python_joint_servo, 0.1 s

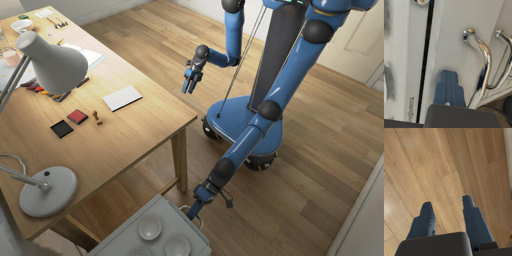R joints 2 -18 145 0 -97 -83, 389 -224 104, 50 -1 -87, 86 -14 50, 38. L joints 5 42 45 7 -33 -99, 844 271 65, 82 1 -58, -58 0 -82, 0. Torso joints 346. Camera 1037 473 924, -45 -46 -77, -71 70 0
right.servo_j([0.029, -0.323, 2.530, 0.003, -1.684, -1.457])
right.gripper.move(0.038)
left.servo_j([0.092, 0.732, 0.784, 0.126, -0.568, -1.727])
left.gripper.move(0.000)
torso.move(0.346)

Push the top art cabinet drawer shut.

left.servo_j([0.090, 0.814, 0.630, 0.141, -0.494, -1.744])
